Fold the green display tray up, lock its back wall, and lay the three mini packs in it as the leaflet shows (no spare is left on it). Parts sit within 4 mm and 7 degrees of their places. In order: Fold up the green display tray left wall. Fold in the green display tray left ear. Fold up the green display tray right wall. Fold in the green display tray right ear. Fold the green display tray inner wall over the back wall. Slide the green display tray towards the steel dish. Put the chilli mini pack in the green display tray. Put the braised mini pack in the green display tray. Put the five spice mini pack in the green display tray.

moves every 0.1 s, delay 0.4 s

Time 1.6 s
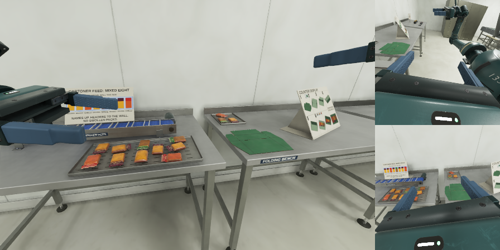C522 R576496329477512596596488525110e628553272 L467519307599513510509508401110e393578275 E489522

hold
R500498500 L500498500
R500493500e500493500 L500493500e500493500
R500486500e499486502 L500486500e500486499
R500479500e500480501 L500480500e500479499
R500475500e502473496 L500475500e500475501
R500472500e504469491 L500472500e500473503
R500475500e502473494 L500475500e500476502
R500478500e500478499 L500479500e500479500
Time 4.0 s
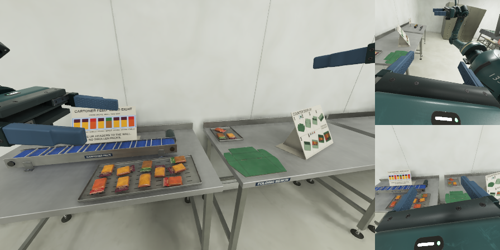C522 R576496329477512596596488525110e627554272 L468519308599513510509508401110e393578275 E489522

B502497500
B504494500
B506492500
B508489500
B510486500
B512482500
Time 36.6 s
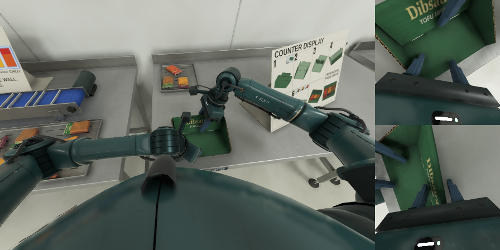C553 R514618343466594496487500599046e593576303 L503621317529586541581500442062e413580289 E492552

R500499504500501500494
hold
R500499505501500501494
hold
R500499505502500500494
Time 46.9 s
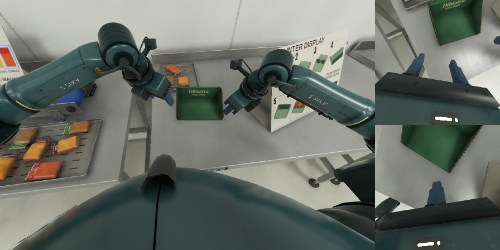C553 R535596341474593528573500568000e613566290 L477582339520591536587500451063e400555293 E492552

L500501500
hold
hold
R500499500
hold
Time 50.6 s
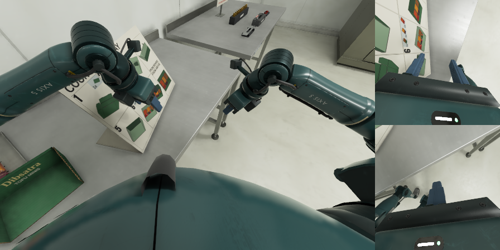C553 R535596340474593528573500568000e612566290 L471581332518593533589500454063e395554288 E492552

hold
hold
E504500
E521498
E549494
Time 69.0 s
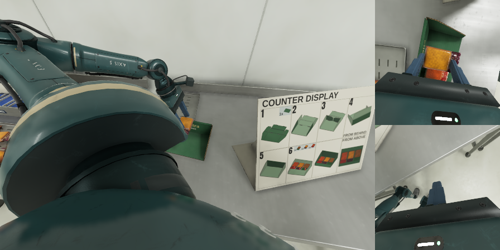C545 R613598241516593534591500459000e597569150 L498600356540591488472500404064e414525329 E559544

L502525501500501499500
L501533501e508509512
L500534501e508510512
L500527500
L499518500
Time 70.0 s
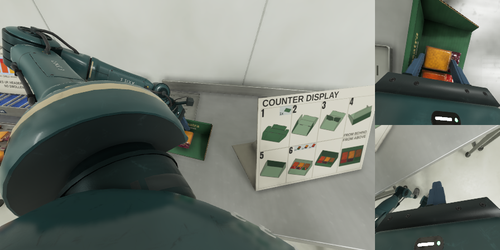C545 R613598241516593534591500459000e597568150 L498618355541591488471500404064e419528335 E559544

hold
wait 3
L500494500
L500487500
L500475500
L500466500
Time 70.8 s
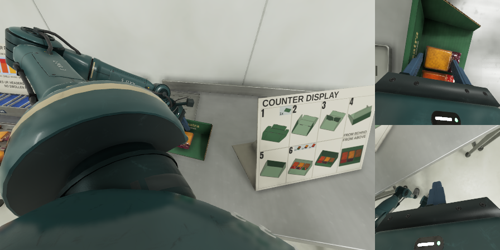C545 R613598241516593534591500459000e598568150 L498619355540591488471500404070e419529336 E559544

L500462500
L499464503500500500509
L490477522500499500500e494504494
L481490542500498500500
L477499552500498499500
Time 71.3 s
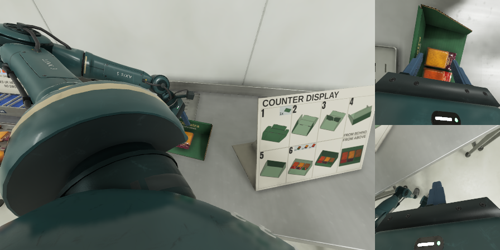C545 R613598241516593534591500459000e598568150 L498609355540591488472500404070e417526332 E559544

L477504554500498499500
L477507553500497500500
L477511552
L477515551501497500500
L478518551501497500500
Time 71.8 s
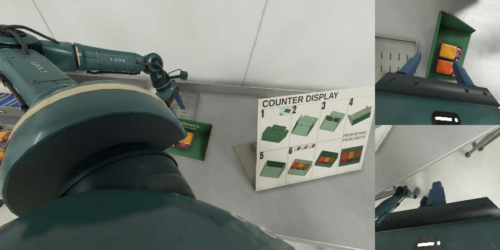C545 R613598241516593534591500459000e597569150 L492599370541591489474500403079e415528330 E559544

L478521550500497500500
L480522546
L488515529501499501500
L496506510
hold
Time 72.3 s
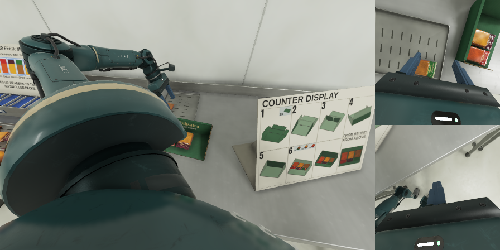C545 R613598241516593534591500459000e597569150 L479605398542590491478500402079e423533340 E559544

hold
L498510498500501500500
L497519496500503500500
L498519497
L500513499
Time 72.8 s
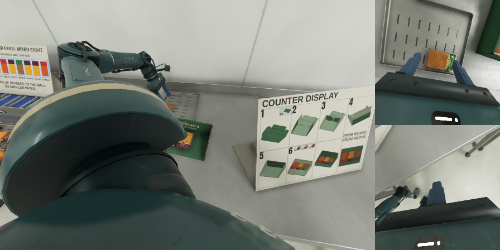C545 R613598241516593534591500459000e597569150 L474611411542590491480500402079e432538347 E559544

L500507499
L500504499500500501497
L500502500
L501501500500500500497
hold
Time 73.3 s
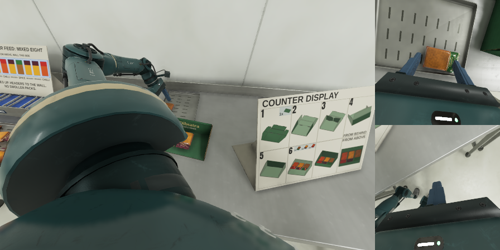C545 R613598241516593534591500459000e597569150 L473618410541590490477500403079e433539348 E559544

L500500500500500500497
hold
L500500500500500500497
hold
L500500500500500500497
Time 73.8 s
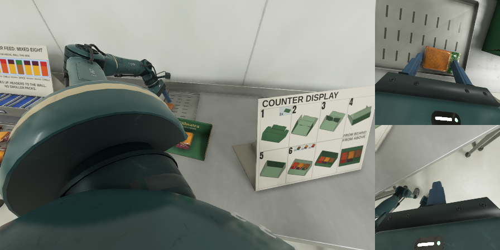C545 R613598241516593534591500459000e597569150 L473619409541591490477500403073e433540348 E559544

hold
L500500500500500500497
hold
hold
L500500500500500500497
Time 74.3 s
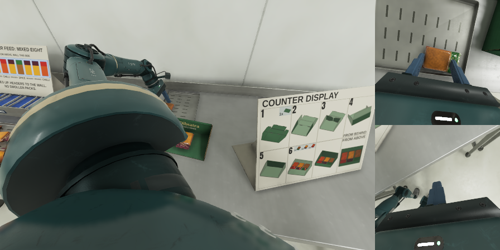C545 R613598241516593534591500459000e597569150 L473619410541591490477500403064e433540348 E559544

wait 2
L500495500
L500487500
L500474500
L501465497
L508462485e480493485
L516464470500501500500e476490480
L521468461e476489478
L522472458500501500500e479488478
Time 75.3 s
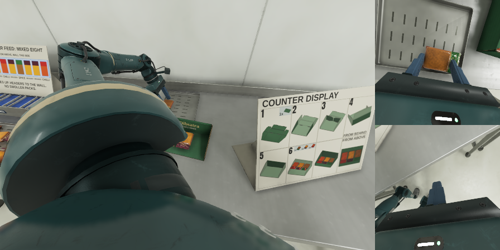C545 R613598241516593534591500459000e597569150 L473611409541591490477500403064e432538347 E559544

L525477456500502499500
L526484454
L526492453499501500500
L526499452499501500500
L527508452499502500500
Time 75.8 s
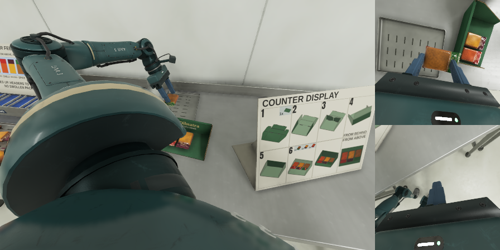C545 R613598241516593534591500459000e598568150 L483594392541591491476501403064e420532337 E559544

L526515454e498500498
L524522456
L522524460500501499500
L514517475
hold
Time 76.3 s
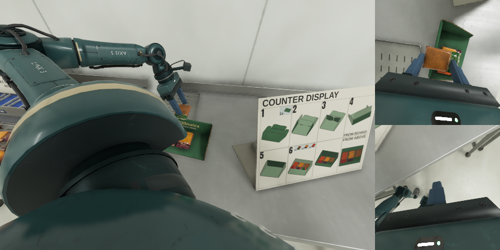C545 R613598241516593534591500459000e598568150 L497593367540591489473500404064e415527331 E559544

L500500499499501500500
hold
hold
L511512498
L521524495
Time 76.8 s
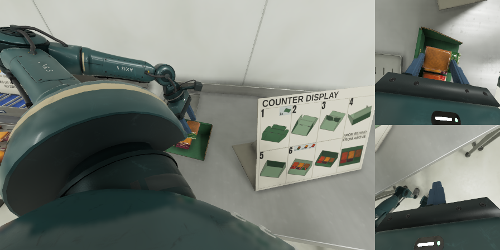C545 R613598241516593534591500459000e597568150 L504601353541591489473501404064e416528332 E559544

L522529494
L516525496
L508521497
L503518499
L500514500
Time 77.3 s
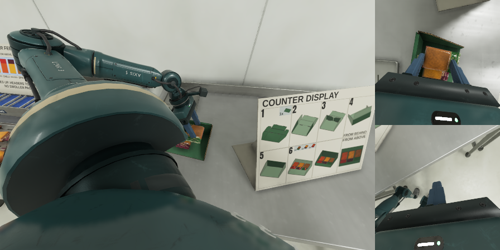C545 R613598241516593534591500459000e597568150 L510608351540591488472500404064e420530337 E559544

L500510500
L499506500
L499504500500500500506
L500501501
hold
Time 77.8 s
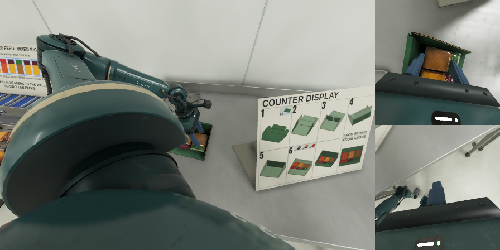C545 R613598241516593534591500459000e597568150 L513618351541591488472500404064e426533343 E559544

L501499501
hold
hold
hold
hold
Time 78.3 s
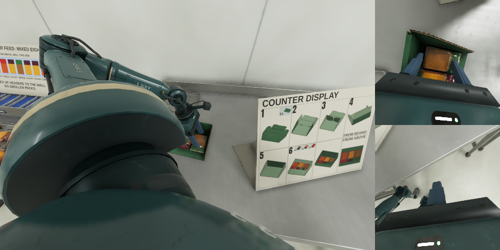C545 R613598241516593534591500459000e597568150 L513619351540591488472500404070e427533343 E559544

hold
L500494500
L499487500
L499475500
L500466500
L500462499
L496463500e488498488
L479466502
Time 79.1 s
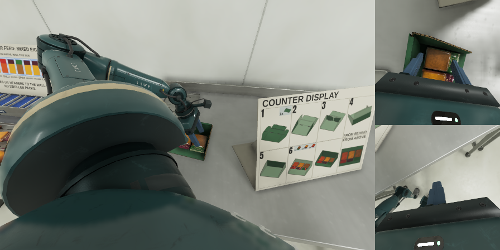C545 R613598241516593534591500459000e597568150 L513616351541591488472500404070e426533342 E559544

L461470503
L452472504
L454474503
L472484502
L490495501
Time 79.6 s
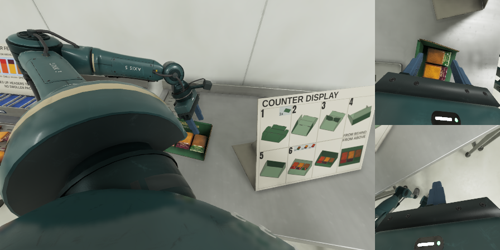C545 R613598241516593534591500459000e597568150 L509597351540591488472500404070e418530335 E559544

hold
hold
R500500500500500500540
R500500500500500500540
R500500500500500500540
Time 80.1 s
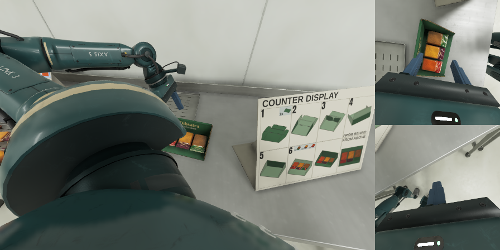C545 R613598241516593534591500459000e597569150 L492587353541591488472500404070e408525319 E559544

R500500500500500500540 L500500500
R500500500500500500540
hold
hold
hold
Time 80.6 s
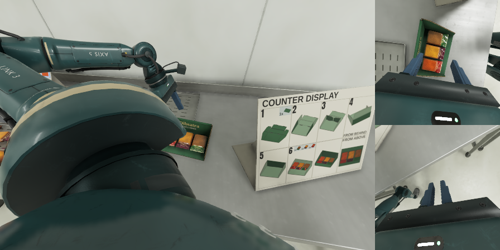C545 R613598241516593534591500459020e597569150 L492587353540591488472500404070e408525319 E559544

hold
hold
hold
hold
hold
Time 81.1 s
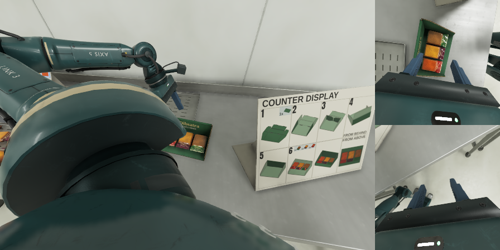C545 R613598241516593534591500459060e597569150 L492587353540591488472500404070e408525319 E559544

hold
hold
hold
hold
hold
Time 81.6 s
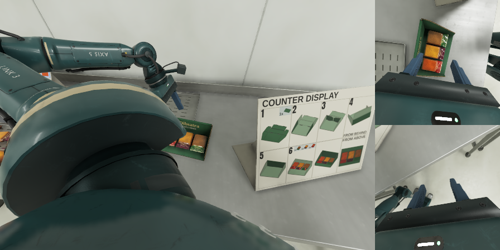C545 R613598241516593534591500459060e597569150 L492587353540591488472500404070e408525319 E559544

hold
hold
hold
hold
hold
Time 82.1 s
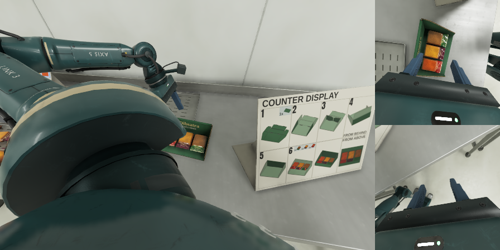C545 R613598241516593534591500459060e597569150 L492587353540591488472500404070e408525319 E559544

done
